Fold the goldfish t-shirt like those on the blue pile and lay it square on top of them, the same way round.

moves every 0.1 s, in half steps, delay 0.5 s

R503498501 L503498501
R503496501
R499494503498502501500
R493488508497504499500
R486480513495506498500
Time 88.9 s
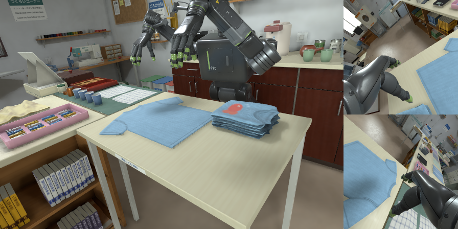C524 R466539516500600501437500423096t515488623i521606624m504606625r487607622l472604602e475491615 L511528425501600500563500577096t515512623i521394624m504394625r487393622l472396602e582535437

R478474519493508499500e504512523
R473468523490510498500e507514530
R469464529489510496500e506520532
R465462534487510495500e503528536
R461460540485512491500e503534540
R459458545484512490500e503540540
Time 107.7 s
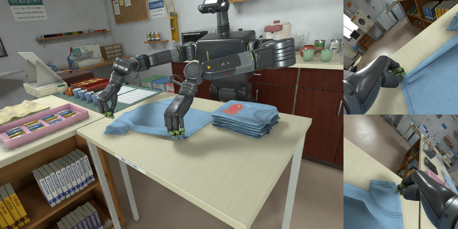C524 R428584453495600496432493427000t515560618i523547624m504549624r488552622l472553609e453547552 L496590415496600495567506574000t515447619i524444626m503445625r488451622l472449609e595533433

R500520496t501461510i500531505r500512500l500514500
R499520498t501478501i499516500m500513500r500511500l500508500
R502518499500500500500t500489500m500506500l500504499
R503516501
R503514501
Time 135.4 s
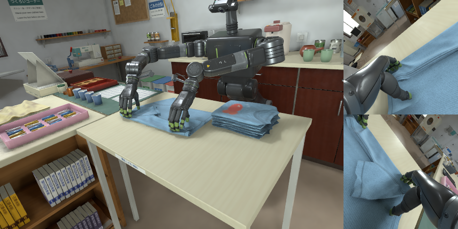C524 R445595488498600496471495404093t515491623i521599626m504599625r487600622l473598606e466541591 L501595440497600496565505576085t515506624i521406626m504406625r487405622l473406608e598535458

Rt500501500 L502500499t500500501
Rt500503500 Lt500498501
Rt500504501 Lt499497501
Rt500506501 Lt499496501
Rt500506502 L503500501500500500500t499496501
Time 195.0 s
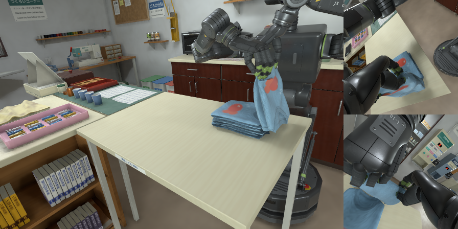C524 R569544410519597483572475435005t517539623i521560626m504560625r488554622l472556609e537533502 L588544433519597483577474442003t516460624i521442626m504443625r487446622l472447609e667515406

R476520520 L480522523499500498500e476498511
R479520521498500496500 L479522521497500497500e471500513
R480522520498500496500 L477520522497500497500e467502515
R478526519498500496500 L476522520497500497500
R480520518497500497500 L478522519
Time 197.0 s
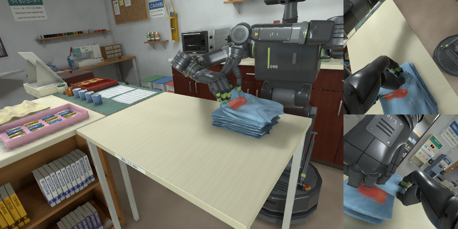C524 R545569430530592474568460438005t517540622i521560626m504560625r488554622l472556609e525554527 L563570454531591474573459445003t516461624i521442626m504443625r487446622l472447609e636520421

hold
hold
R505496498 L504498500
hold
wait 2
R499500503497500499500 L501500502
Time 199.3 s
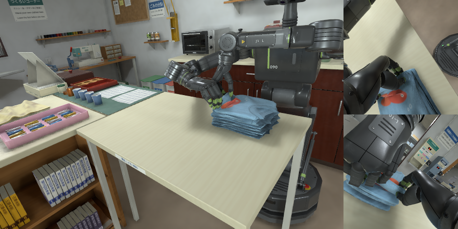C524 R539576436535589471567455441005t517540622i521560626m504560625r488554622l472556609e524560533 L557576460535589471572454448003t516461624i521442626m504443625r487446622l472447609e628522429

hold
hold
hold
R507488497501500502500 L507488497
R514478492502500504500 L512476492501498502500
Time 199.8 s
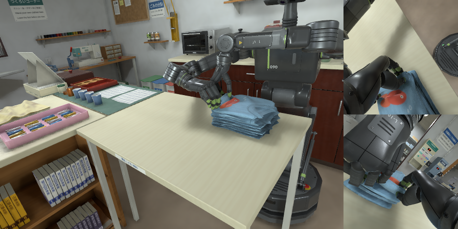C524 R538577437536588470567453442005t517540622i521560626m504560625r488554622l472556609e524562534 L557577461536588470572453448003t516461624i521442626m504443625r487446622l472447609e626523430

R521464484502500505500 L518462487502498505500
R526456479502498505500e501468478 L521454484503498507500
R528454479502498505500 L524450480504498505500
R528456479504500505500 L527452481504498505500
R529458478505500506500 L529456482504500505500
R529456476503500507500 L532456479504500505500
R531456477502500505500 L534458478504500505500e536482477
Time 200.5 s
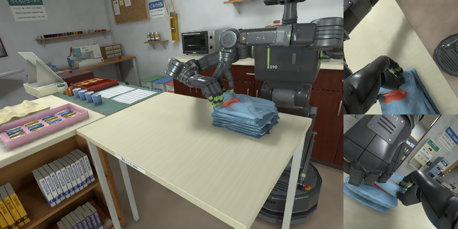C524 R540572435534590472568456441005t517540622i521560626m504560625r488554622l472556609e524559532 L559572459534589471573455448003t516461624i521442626m504443625r487446622l472447609e629521428

R531458477504502505500 L534458478505500506500e538484476
R533458476505502506500 L532458479505502506500r501503499e538486478
R533458476505500506500 L533458476504502505500
R533458476504500505500 L535458475504500505500
R534464478504502505500 L535462475504500505500
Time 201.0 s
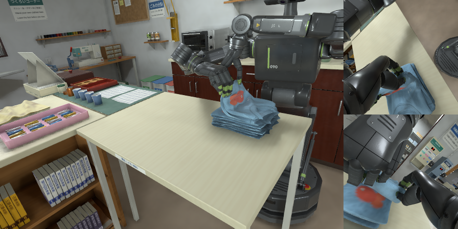C524 R547561429529592475570461440005t517540622i521560626m504560625r488554622l472556609e525551525 L565560454530592475575461447003t516461624i521442626m504443625r487446622l472447609e637516422

R533460476503502507500 L534458473504500505500
R533458476503500507500l500499500 L535456475504502505500
R534458478505500506500 L536458477505502506500
R534460478504502505500 L534460478505500506500
R533462476504502505500 L532462474504500505500
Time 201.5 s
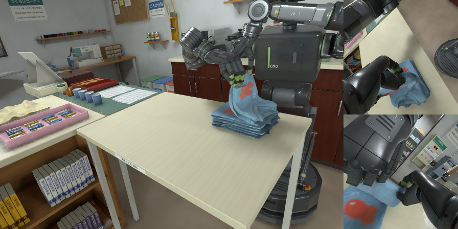C524 R555551423525595479572468438005t517540622i521560626m504560625r488554622l472556609e528543517 L573550447525594479577467445003t516461624i521442626m504443625r487446622l472447609e648513416

R533462476505500506500 L531464472504500505500
R535464475503500507500 L534466473504500505500e535492491
R537466474502502505500e532462468 L537466474504502505500
R539466474504502505500t501518493 L537466474503502503500
R538462472 L536464473503500503500
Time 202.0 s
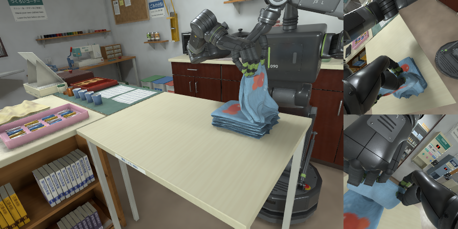C524 R563541416520597483572474436005t517539623i521560625m504559625r488554622l472555609e533534508 L582540441520597483578474443003t516461624i521442626m504443625r487446622l472447609e658511411

R540474473502500504500 L538472472503500503500
R539480474502502504500m500493497r500499499 L537478470502500505500
R537490474502502504500 L538492472
R535502475 L539504474
R533516476r500499500 L536516477
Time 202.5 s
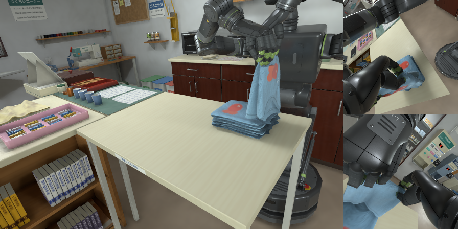C524 R572532409515598487573480435005t517539623i521559625m504559625r488554622l472555609e541524499 L590531433516598486578479441003t516461624i521442626m504443625r487447622l472447609e667510408

R529524478500500500500 L531522481
R522526481 L524522485
R515522489 L517518488
R505512498 L509510496
hold
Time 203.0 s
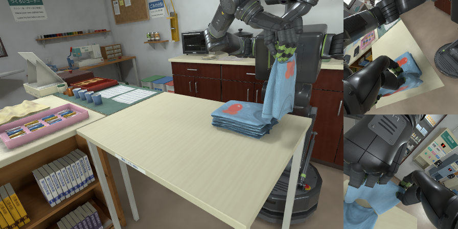C524 R582530401513599489573483434005t517539623i521559625m504559625r488553621l472555609e551519491 L600529425513598488579482441003t516461624i521442626m504443625r487447622l472447609e677512405

R500498504 L500498504
hold
hold
hold
R498498505
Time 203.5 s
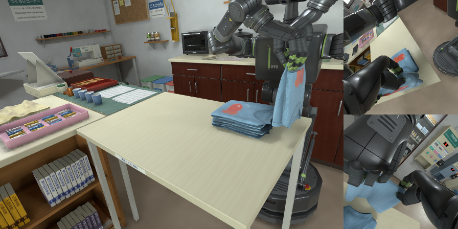C524 R586536397513599489573483434005t517539623i521559625m504559625r488553622l472555609e555522487 L605534421513598488579482441003t516461624i521442626m504443625r487447622l472447609e683517403

L498496505
R498498505
hold
L499498503
hold
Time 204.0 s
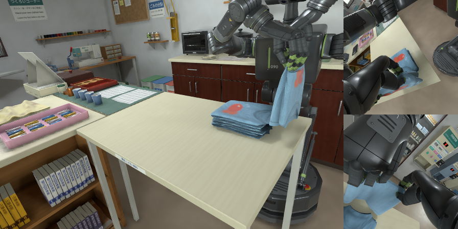C524 R586536397513599489573483434005t517539623i521559625m504559625r488553622l472555609e554522487 L605534421514598488579482441003t516461624i521442626m504443625r487447622l472447609e683517403

hold
R496506506 L496508506
R492516510499500498500e483510512 L492516510499502498500
R483520516497500497500 L485520516498500496500
R477516522497500497500 L477516522
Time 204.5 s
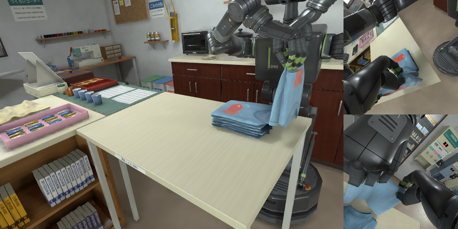C524 R586536398513599489573483434005t517539623i521559625m504559625r488553622l472555609e554523488 L605534422513598488579482441003t516461624i521442626m504443625r487447622l472447609e683517403

R471512529497500497500 L472510526497500497500e473494504
R469506529497498497500 L469504529497500497500e467488509
R467502528498498496500 L468502530497500497500e465488509
R469504528498500496500 L468506530497498497500e465490509
R470506527497500497500 L469508528497498497500
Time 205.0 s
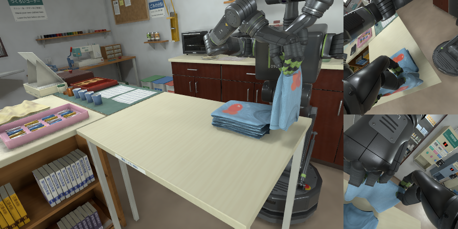C524 R584539400514598487573481434005t517539623i521559625m504559625r488553622l472555609e551524490 L602538423515598487579480441003t516461624i521442626m504443625r487447622l472447609e681518403

R470510527497500497500 L471508529
R470514527498498496500 L470512527497500499500
R470516527498498496500 L470516525497500497500
R472516526497500497500 L470518527497500497500
R474516525497500497500e479516527 L472518526497500497500
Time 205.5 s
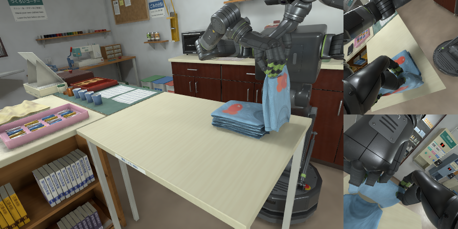C524 R575542407517597485573477435004t517539623i521559625m504559625r488553622l472555609e540530498 L593540431518597485578476442003t516461624i521442626m504443625r487447622l472447609e671515405

R475516522 L474518525497498497500
R475520522498498496500 L476520524
R475522522 L477522522498500496500
R477522522498500496500 L476522520497500497500
R477522522497500497500 L475522522497500497500
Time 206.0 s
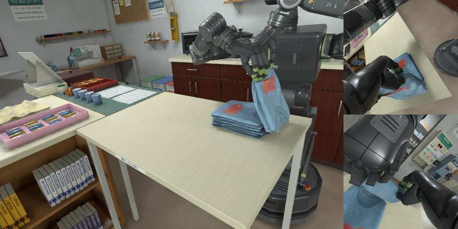C524 R568546413520596482572474436004t517539623i521560626m504559625r488553622l472555609e535535504 L586545436520596482578473443003t516461624i521442626m504443625r487447622l472447609e664515407

R477524522497500497500 L475522522
R478524519497500497500 L477524522497500499500e473504512
R480526518498500496500 L479526521497498497500e472500515
R480524520497498497500 L479528521497498497500
R479524521497498497500 L479528521497500497500
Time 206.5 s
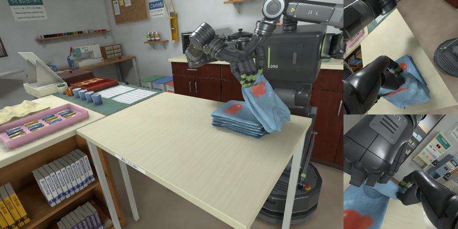C524 R561552418523595481572470437004t517540623i521560626m504559625r488553622l472555609e531540511 L579551442524595480577469444003t516461624i521442626m504443625r487447622l472447609e656515410

R480526518497500497500 L479528521497500497500
R481526515498500496500e492516521 L479526521497500497500
R480526518498500495500i499486495 L480526520497500497500
R479524521496500495500 L480526520497500497500
R480524520497498497500 L482524519497498497500
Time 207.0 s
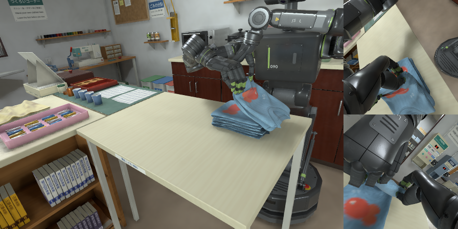C524 R555559423525594478572466439004t517540623i521560626m504559625r488553622l472555609e527547518 L572558447526594478577466446003t516461624i521442626m504443625r487447622l472447609e648516414

R481524517497498497500 L484524518497498497500
R488518512 L489518514497500497500
R493514508499500498500 L492512510e486500513
R498506505 L498504505
L502500504500500500500
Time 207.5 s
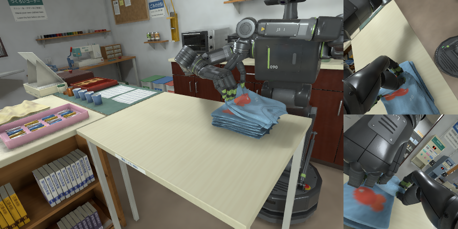C524 R549566428529592475570462440004t517540623i520560626m504559625r488553622l472555609e525552524 L566566452530592475575461447003t516461624i521442626m504443625r487447622l472447609e640519418

L504500500
hold
R502496499
hold
L504496500
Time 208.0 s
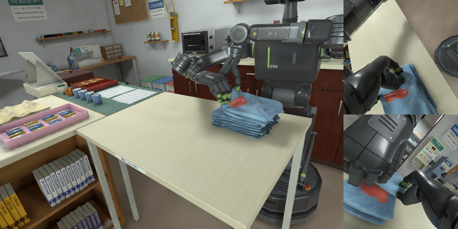C524 R546570430531592474570460441004t517540623i520560626m504559625r488553622l472555609e525555527 L563569455531591473575459448003t516461624i521442626m504443625r487447622l472447609e636520422

hold
hold
L504498500
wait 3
R501500502499500498500 L501500502
R498504505 L498502505
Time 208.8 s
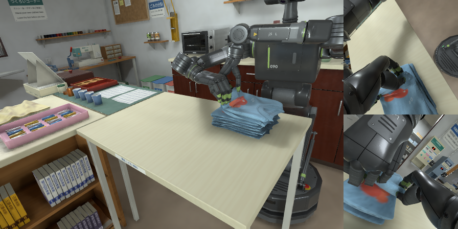C524 R546570430531592474570460441004t517540623i520560626m504559625r488553622l472555609e525555527 L564570455532591474575459448003t516461624i521442626m504443625r487447622l472447609e636520422

R493508508497500499500 L495508509497500499500
R493508508497500499500 L493512510497498497500
R493510510497500497500 L493514510
R493510510 L495512509498500496500
R493512510497500497500 L494512507497500497500
R493512508 L493512510497500497500
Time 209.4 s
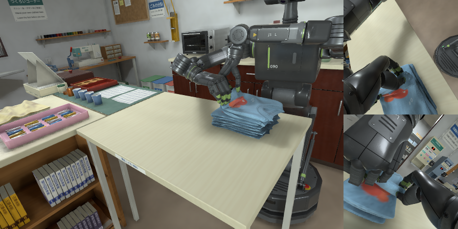C524 R545571431532591474570459441004t517540623i520560626m504559625r488553622l472555609e525556528 L563570455532591473575459448003t516461624i521442626m504443625r487447622l472447609e635520422

R493512508498500496500 L493512510
R494508507498500496500 L494510507497500499500
R496508506 L496508506497500499500
R498506505497500499500 L500506504499500498500
L501502502499500498500
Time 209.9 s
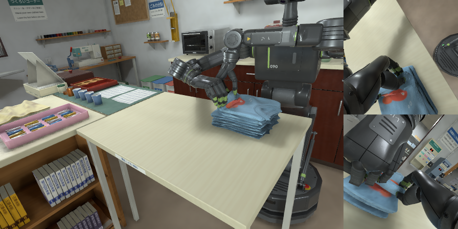C524 R543575433534590471569456443004t517540623i520560626m504559625r488553622l472555609e525559530 L561574457535589471574455450003t516461624i521442626m504443625r487447622l472447609e632521425

hold
hold
hold
hold
hold
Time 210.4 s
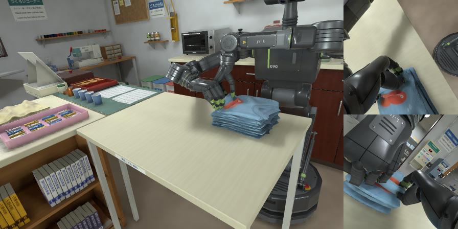C524 R541577435536588470568453444004t517540623i520560626m504559625r488553622l472555609e525561532 L559577459537588470573453450003t516461624i521442626m504443625r487447622l472447609e629523427

R504498498
hold
hold
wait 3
R503498501503500503500t500516494i500487496 L503498501502500505500t501481492i499513495r500502499
R503498501506500508500t499507498i500492498m500497499r500504500l500504501 L503498501506500508500t500491496i500507497m500503499r500498499l500496500
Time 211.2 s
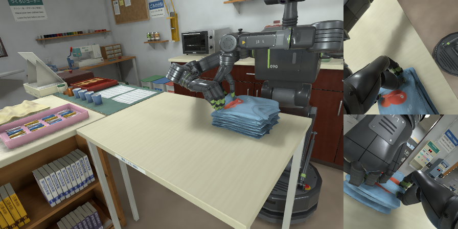C524 R541577434536588470568453444004t517540623i520560626m504559625r488553622l472555609e525561532 L559577459537588470572452450003t516461624i521442626m504443625r487447622l472447609e628523428

R499496503511500515500t498493501i501502499m500504500r500509500l499510501 L500496504511500515500t499506500i500496499m500494500r501492499l500488500
R494494507515500519500t498494501i501501499m500502500r500508500l500507500 L494494507515500519500t499504500i500499499m500498500r501494499l500493500
R490494511519500522500t498488500i501507499m500507499r500510500l501508500 L489494509518500520500t499510501i500493500m500492500r501490500l500491500e521516475
R489492514517500523500t499494501i500503500m500502500r500503500l501503500e495462494 L487492510519500522500t499507501i500496500m499497500r500495500l500496500e519514478
R487490515516500521500t499490500i500508500m500508500r500507500l500508500 L485490511516500521500t500511500i500492500m500493500r500492500l500491500
R487486515515500519500t500497500i500503500m500503500r500503500l500504500 L486488513515500519500t500503500i500498500m500499500r500498500l500497500
R489488514514500516500t500494500i500507500m500507500r500509500l500509500 L486490513512500517500t500505500i500494500m500494500r500494500l500493500
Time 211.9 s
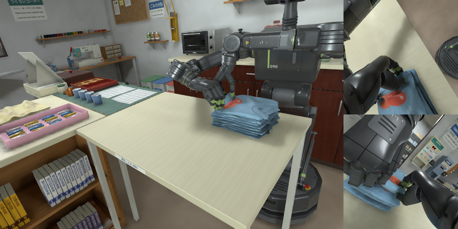C524 R540577435530592475571461441011t516535624i521561626m504562626r488559622l472561610e524559531 L558577460530592475576461448008t516464624i521440625m504440625r487442622l472440609e631524425

R489484514510500513500t501493500i500508500m500508500r500509500l500509500 L487488510510500513500t500508500i500491500m500490500r500490500l500490500
R488484512507500510500m500507500r500508500 L488486512509500509500i500491500
R490480511506500508500 L489482514506500508500r500494500
R490468511506500508500 L491468513506500508500
R492454510506500508500 L492454510506500508500
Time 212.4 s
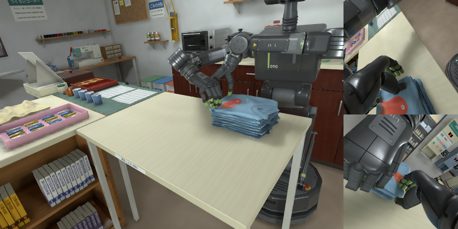C524 R536576439512599490576484437029t514524624i521569625m504569625r488568622l472570609e523550530 L553575463512599489581484443026t515475624i521433625m504434625r488433622l472431609e635528420

R492440510506500508500 L491438509506500508500
R493432510505500506500 L493432508505500506500
R493434510 L493434510504500505500e493468514
R493446508 L495444509e491472515
R496466506e502476495 L496466506e492486510
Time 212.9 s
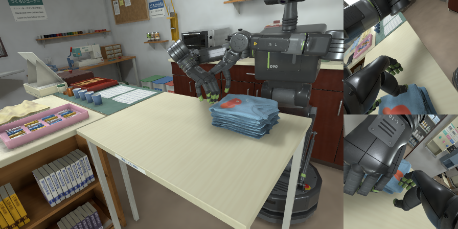C524 R532570442503600496577495436043t515518624i521576625m504576625r488576622l472578609e523545529 L549570467504600496582494442043t515482624i521424625m504424625r488423622l472421609e635529419

L501488502e495498504
R502496499501500502500
hold
R501496502t500498500i500502500m500502500r500502500l500502500 L506496499t500502500i500498500m500498500r500498500l500498500
R494492511500506500500 L519492498500496500500
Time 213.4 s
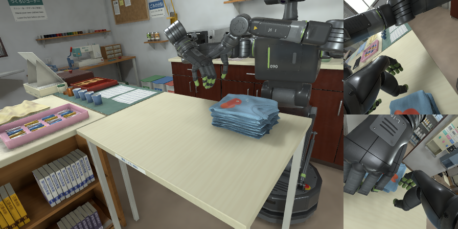C524 R529555445500600499577499436043t515518624i521576625m504576625r488576622l472578609e524537527 L547555469500600499582500442043t515483624i521424625m504424625r488423622l472421609e634523422

R488488521500512500500t500498500r500502500l500502500 L537484494500490500500t500502500i500497500m500498500r500498500l500498500
R480482533500518500500t500496500i500504500m500504500r500504500l500505500 L558474491500486500500t500504500i500496500m500496500r500496500l500496500
R476478539500522500500t500497500i500502500m500502500r500503500l500503500 L571468487500484500500t500503500i500497500m500498500r500498500l500498500
R473478543500524500500t500493500i500506500m500506500r500507500l501505500 L577468485500482500500t500506500i500494500m500494500r500494500l501496500e563468469
R475480542500522500500t500498500i500502500m500502500r500502500l500501500 L576472483500482500500t500502500i500498500m500498500r500498500l501498500
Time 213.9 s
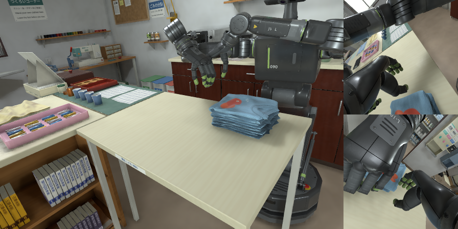C524 R529555445499600499577500436045t515517624i521577625m504577625r488577622l472579609e524535527 L547554469500600499582500443045t515483624i521423625m504423625r488422622l472420609e634522422

R479484540500522500500t500493500i500507500m500507500r500506500l500506499 L574476479500482500500t500507500i500494500m500493500r500493500l500493499
R480488538500524500500t500498500i500502500m500502500r500501500l500502500 L573482473500480500500t501502500i500499500m500498500r500498500l500498500
R482490537500524500500t500493500i500507500m500507500r500507500l500506499 L570484470500480500500t501507500i500493500m500493500r500493500l500495499
R484490538500524500500t500498500i500502500m500502500r500502500l500502500 L570488470499478498500t500502500i500498500m500499500r500499500l500499500
R488492536500524500500t500493500i500507500m500507500r500507500l500506498 L572490469501476497500t500507500i500493500m500494500r500493500l500494498e572486485
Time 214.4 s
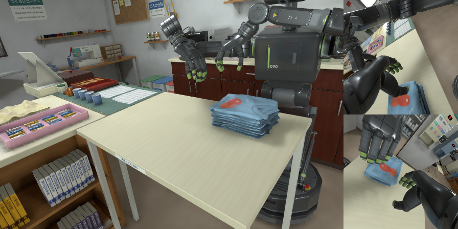C524 R521550455499600499562500422057t515511625i521583625m504583625r488584622l473585610e521533540 L565547465500600499590500456057t514489624i521417625m504417625r488417622l473415609e651515413

R488492536500522500500t500497500i500502500m500502500r500502500l500502499 L574490469502476499500t500502500i500498500m500498500r500498500l500499500e574488488
R489494538500522500500t500493500i500507500m500507500r500507500l500506498 L575490466500476500500t500507500i500493500m500493500r500493500l500494498e576494489
R491492537500524500500t500497500i500502500m500503500r500503500l500502499 L573490467500476500500t500502500i500498500m500498500r500498500l500498499e578494493
R491494537500524500500t500494500i500506500m500506500r500507500l500505498 L572492465499476498500t500507500i500494500m500493500r500494500l500494498
R492494535501524502500t500497500i499503500m500503500r500503500 L571490463499478498500t500502500i500498500m500497500r500498500l500497499
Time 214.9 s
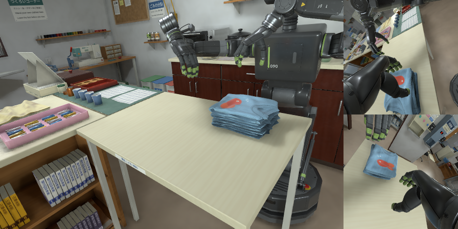C524 R516548464499600499545500411068t515505625i521589625m504589625r487589622l472591609e520534550 L581544458500600499596500473068t515494624i521412625m504412625r488411622l472410609e666513407

R493494534501524502500t500494500i499506500m500506500r500506500l500505498 L570492461499476498500t500506500i500494500m500493500r500494500l499493497
R496494535500522500500t500497500i500503500m500503500r500503500l500502499 L570494461500476500500t500503500i500498500m500498500r500497500l500496498
R498494534500522500500t500495499i500505500m500505500r500505500l500503498 L571494459500476500500t500506500i500494500m500494500r500494500l500495498
R497494532500524500500 L570496457499476498500t500503500i500498500m500497500r500497500l500498499
R498496529500522500500t500496499i500504499m500505500r500505500l500504498 L566496457499478498500t500505499i500495499m500495500r500495500l500496498e572514513
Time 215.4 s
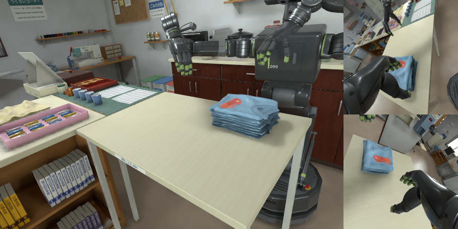C524 R513547474499600499525500403083t515497625i522596625m504596625r487597622l472597606e521535562 L600542449500600499600500495083t515502624i521404625m504404625r488404622l473405607e687511405

R499498527500520500500t500498500i500501500m500502500r500502500 L561496459500480500500t500502500i500498500l500498499
R501498522500516500500t500497499i500502499m500503500r500503500l499505497 L549498467500484500500t500503499i500496499m500496500r500496500l500497498
R502498514502512499500 L535498475500488500500
R502498508 L518498487499494498500
R502498504500502500500 L507498497
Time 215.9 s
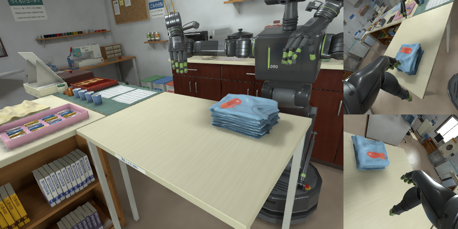C524 R511546483499600500502500400096t515491624i521603625m504603626r487604622l473599605e523536573 L619541437500600499598500519096t515509624i521398625m504397626r487397622l472399604e711515406

R503498501
L501498502500500500500
hold
hold
hold
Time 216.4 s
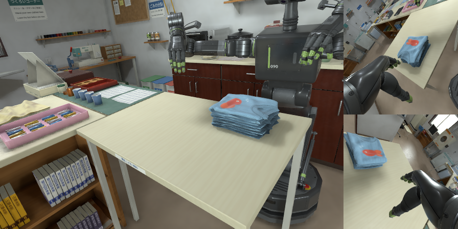C524 R511546487499600500493500400096t514488623i521601626m503606626r487607622l472601604e524536577 L627541432500600499596500527096t515512623i521394624m504394626r487393622l473398604e719519408

hold
L503498501
hold
hold
hold
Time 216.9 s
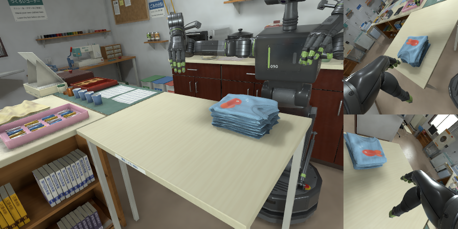C524 R511546486499600500493500400096t515488623i521601626m503606626r487607622l472601604e524536577 L627541432501600499596500527096t515512623i521394624m504394626r487393622l473398604e719518408

hold
hold
hold
hold
hold
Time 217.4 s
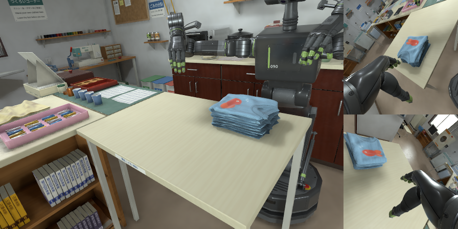C524 R511546486499600500493500400096t515488623i521601626m503606626r487607622l472601604e524536577 L627541432501600499596500527096t515512623i521394624m504394626r487393622l473398604e719518408

done
